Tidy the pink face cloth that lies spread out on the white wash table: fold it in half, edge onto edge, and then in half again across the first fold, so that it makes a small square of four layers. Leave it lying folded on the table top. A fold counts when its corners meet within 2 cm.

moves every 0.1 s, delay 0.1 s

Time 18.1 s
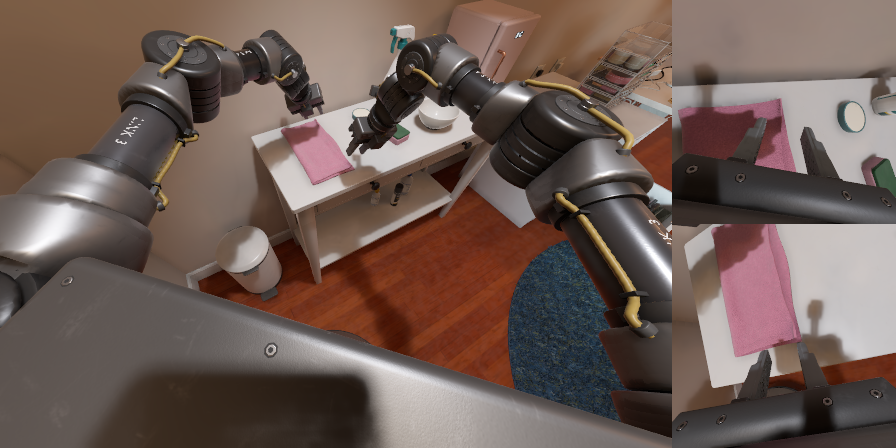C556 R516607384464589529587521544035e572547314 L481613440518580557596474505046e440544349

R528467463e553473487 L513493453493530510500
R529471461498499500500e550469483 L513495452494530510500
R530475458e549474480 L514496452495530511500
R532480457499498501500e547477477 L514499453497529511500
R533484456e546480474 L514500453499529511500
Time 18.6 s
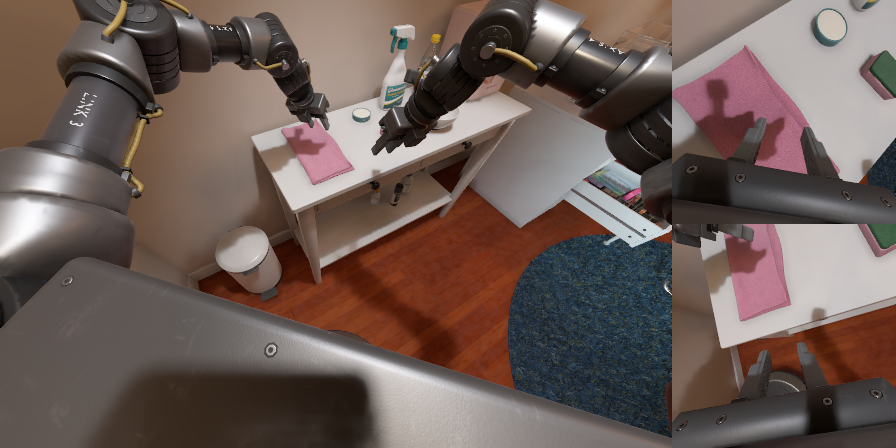C556 R531592364464589528587522544035e600535307 L488610416527589537590491457046e430530346

R533485454498499500500 L513501453499530512500
R532485455498499500500 L513502453500529512500
R530487459 L514507453500527511500
R526490466e531490473 L514513455500524509500
R518493476e520487479 L511515463500518507500
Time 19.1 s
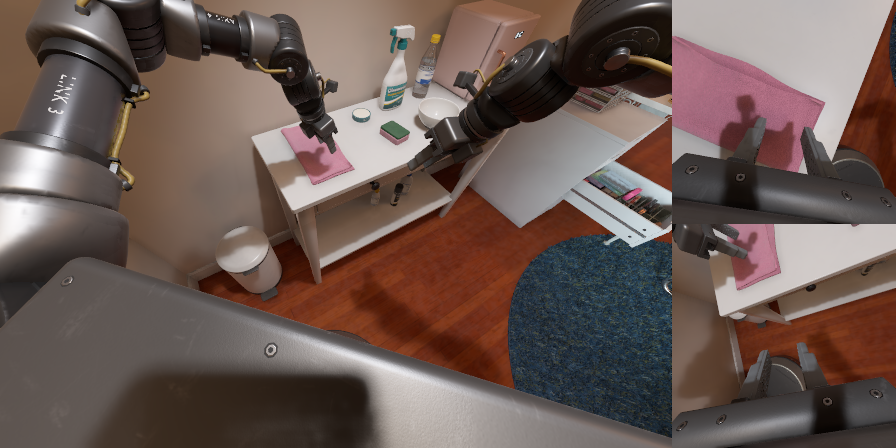C556 R547584343463589527586522546035e622529293 L495612392523594525558507419046e430522344

R510495485499499500500e512488485 L507514474501512504500
R504498492 L503509486
hold
hold
hold
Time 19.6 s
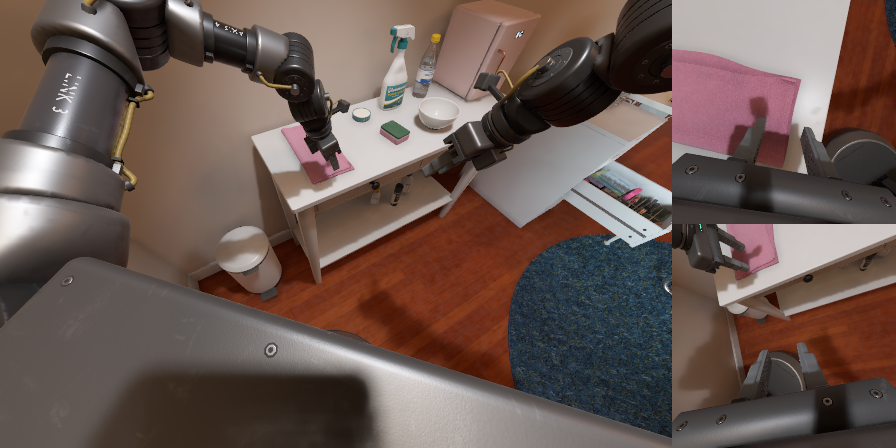C556 R551582337463589526586522546035e628524286 L498616383522595522546510412046e433521344

hold
L500511499
L500521499
L500525500500501501500
L500522501e498521505
L500518500500500500500
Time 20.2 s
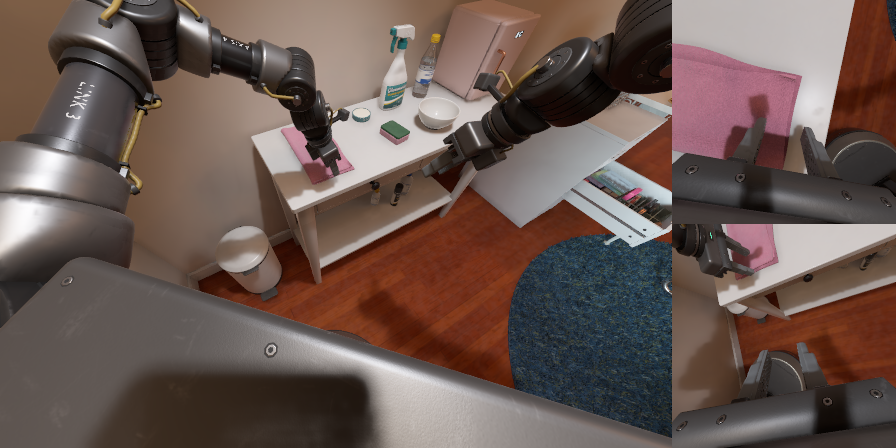C556 R551583337463589526586523546035e628525286 L498623383522595522545510411046e434526346

L499515500500500500491
L499508501
L498503503500500500482
L497502505
L497502505500500500490
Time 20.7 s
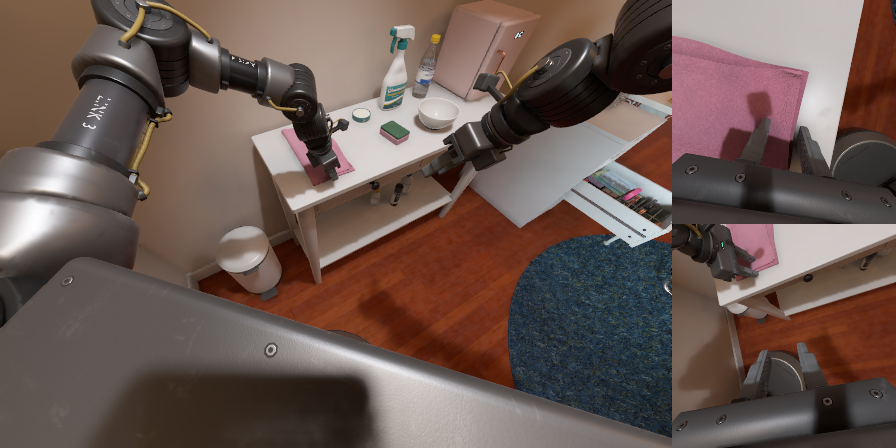C556 R551583337463589526586523546035e628525286 L497629384522595522545510411029e433532347

L497502506
L498503505500500500490
L497503505
L497503504499500500495
L497502504499500500495
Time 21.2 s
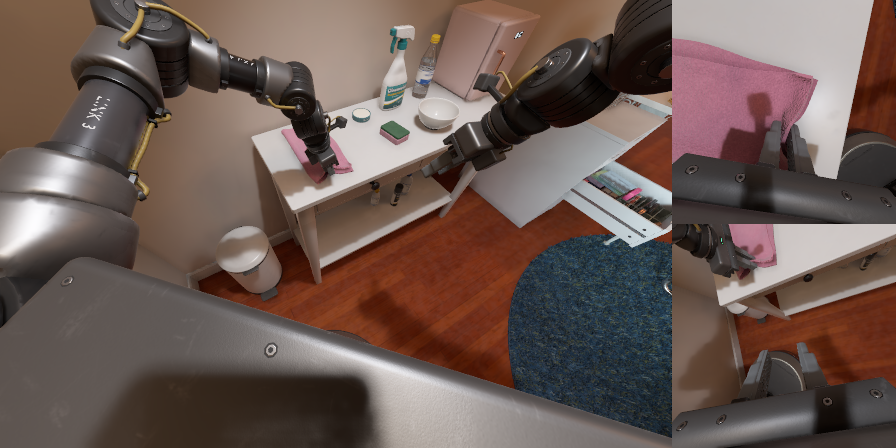C556 R551583337463589526586523546035e628525286 L496629386522595523545511411010e433532347

L498502503
hold
L499501501
hold
L499499501
L499493502
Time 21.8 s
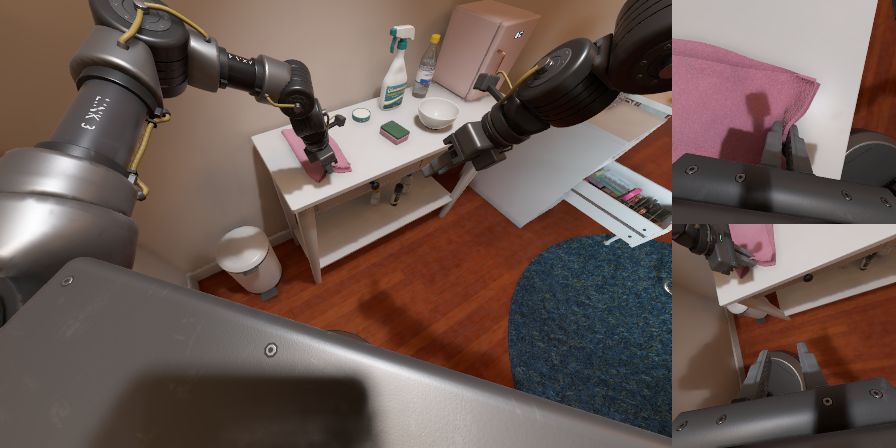C556 R551583337462589526586523546035e628525286 L496628387522595522545510411007e432532347

L498486505
L497481506
L497480506
L498487504
hold
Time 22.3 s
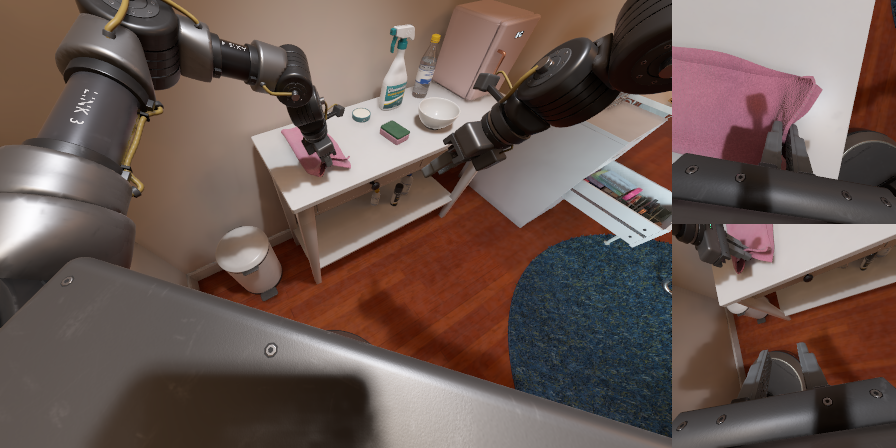C556 R551583337463589526586523546035e628525286 L495622389522595522545510411007e431528346

hold
hold
L499498501
L495490508499500499500
L491481518
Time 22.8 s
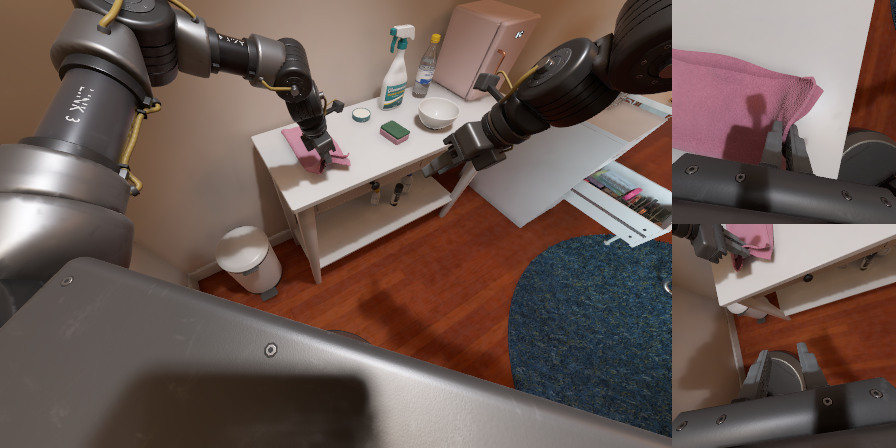C556 R551583337463589526586523546035e628525286 L494620390522595522545510411007e431527346

L488476526498500499500
L486476530498500499500
L484484534501500500500
L482492538504500501500e505507502
L481503539506500502500e506515504
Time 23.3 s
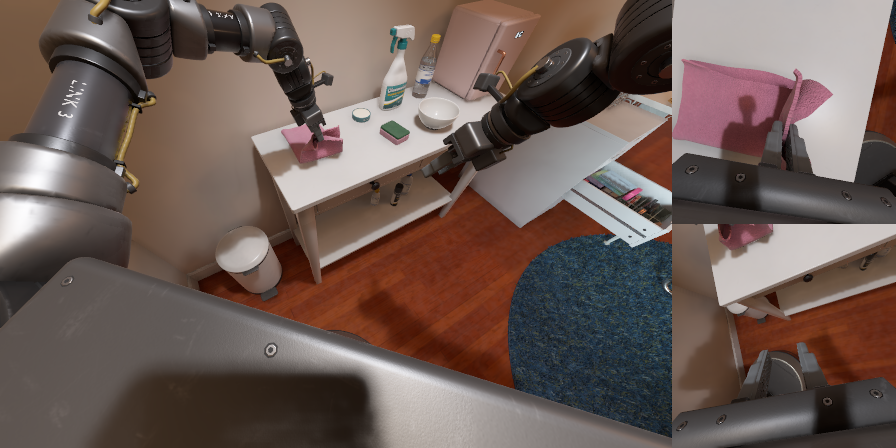C556 R551583337463589526586523546035e628525286 L487610405523595521545509411007e431524345

L481511538509500503500
L483517536511500504500e503520504
L484518532512500505500e502521504
L486517528512499505500
L489514522511500504500
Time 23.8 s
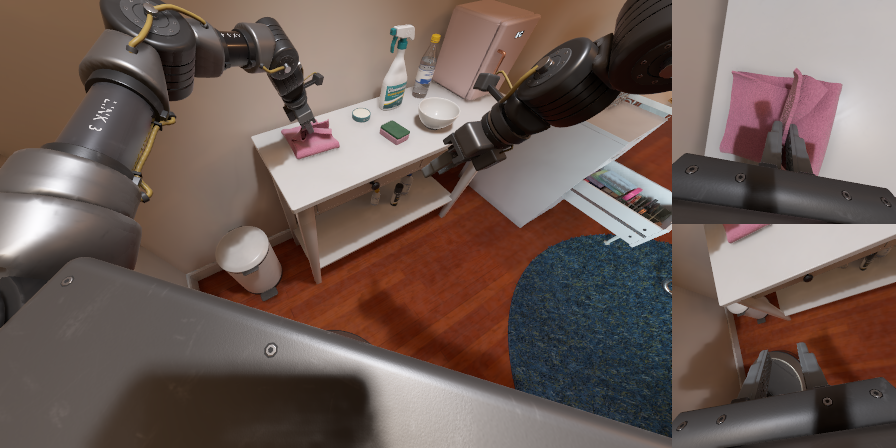C556 R551583337463589526586523546035e628525286 L478616424517592536544526414007e434533347

L494509513507500503500
hold
L500500501
L500500500501500500500
hold
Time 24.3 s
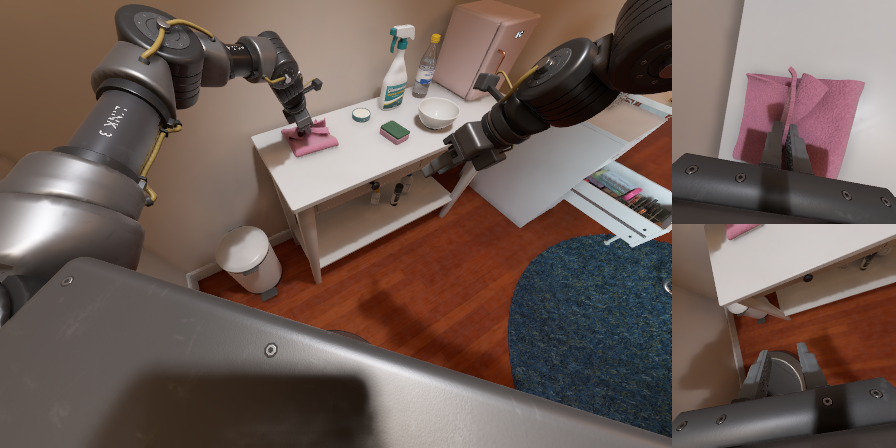C556 R551583337462589526586523546035e628525286 L475619428514589543543534416007e435537348

hold
hold
hold
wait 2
L497501506
L493503513
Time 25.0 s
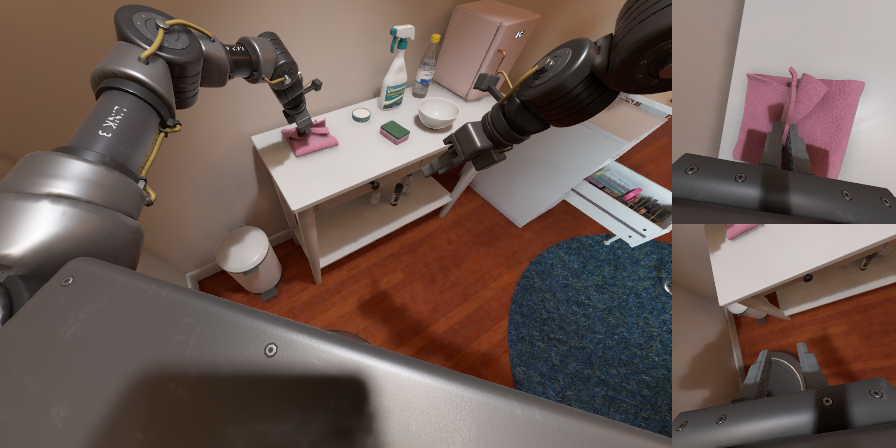C556 R551583337463589526586523546035e628525286 L475620428514589543543534416007e435537348

L491504517
L491505518e513519502
L490504517
L491504515
L493503513
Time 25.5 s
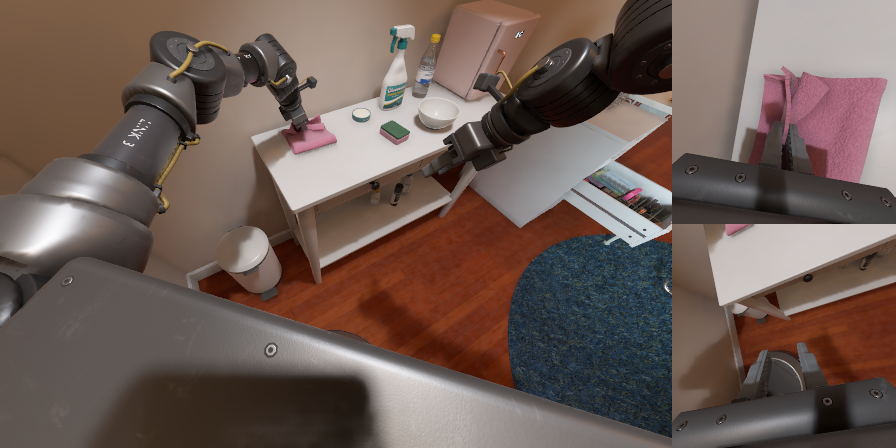C556 R551583337463589526586523546035e628525286 L471622437514589543543534416007e440544349

L496502510500500500533
hold
L499499502
hold
L499498500
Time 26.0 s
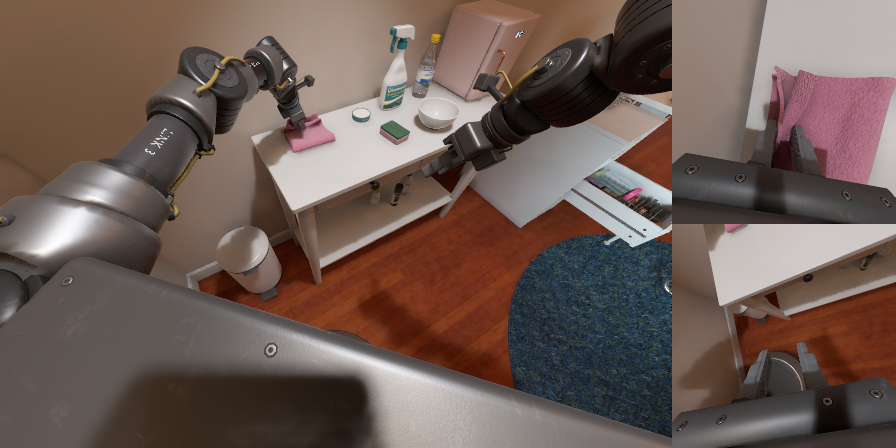C556 R551583337463589526586523546035e628525286 L469622440514589543543533416029e447549349

L500498500
L501497500
L500490501
L498482502
L496474500
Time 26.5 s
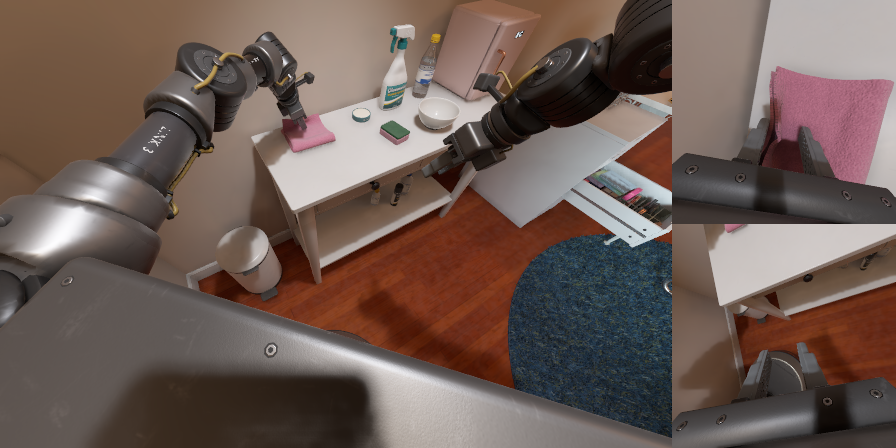C556 R551583337463589526586523546035e628525286 L469619441514589543543534416040e447548348

L494470496
L486467486
L480469475
L476469467
L475471463
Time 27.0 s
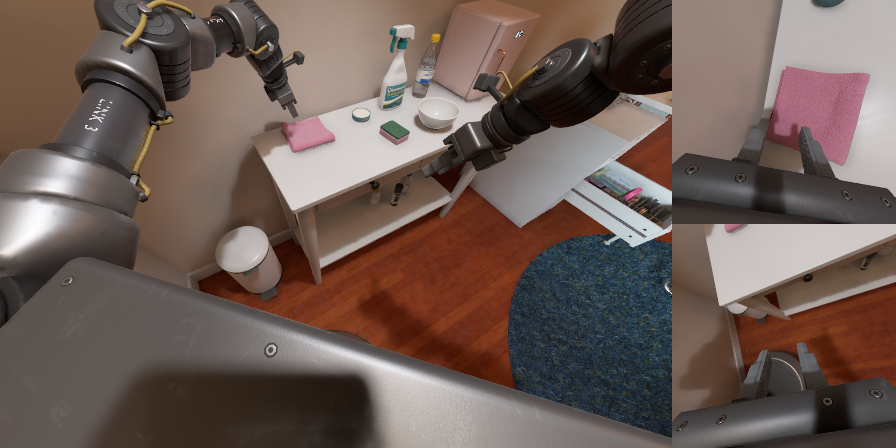C556 R551583337462589526586523546035e628525286 L462604434514589544543534416040e433533347

L475473463
L478475466
L481480471
L485485478
L491492488
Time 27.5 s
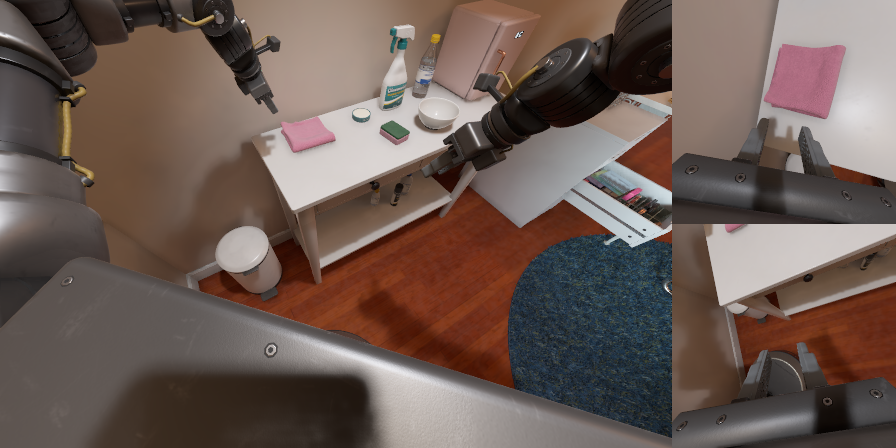C556 R551583337462589526586523546035e628525286 L451591417514589544543534416040e407521338

hold
hold
L501501500
hold
hold
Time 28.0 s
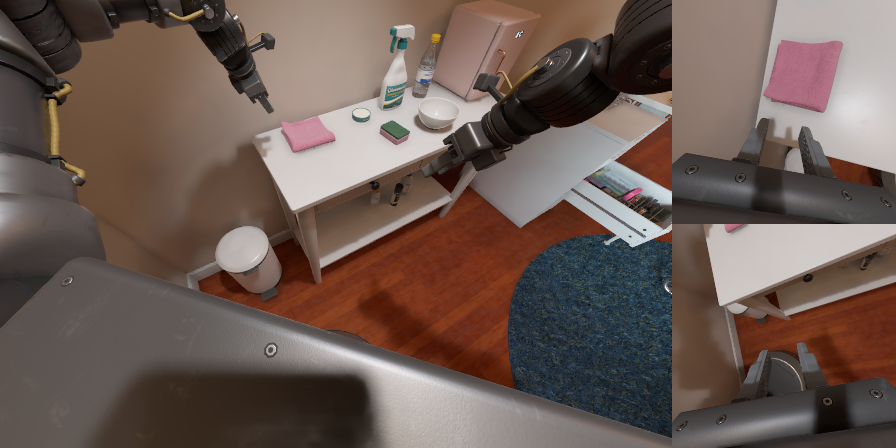C556 R551583337462589526586523546035e628525286 L450590415514589543543534416040e403520336

hold
hold
hold
hold
hold
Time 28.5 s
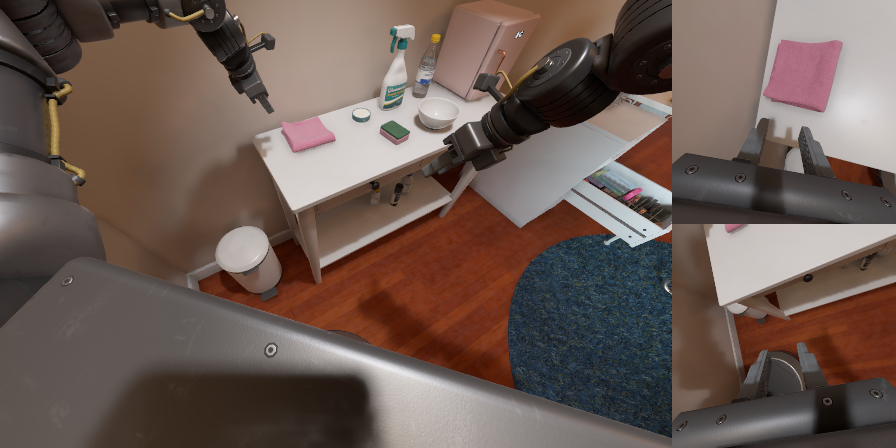C556 R551583337463589526586523546035e628525286 L450590415514589543543534416040e404520337

hold
hold
hold
hold
hold
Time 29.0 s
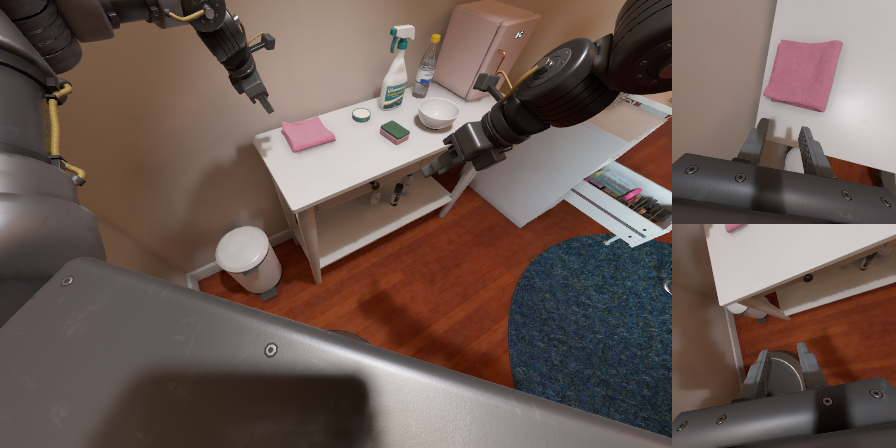C556 R551583337463589526586523546035e628525286 L450590415514589543543534416040e404520337

done
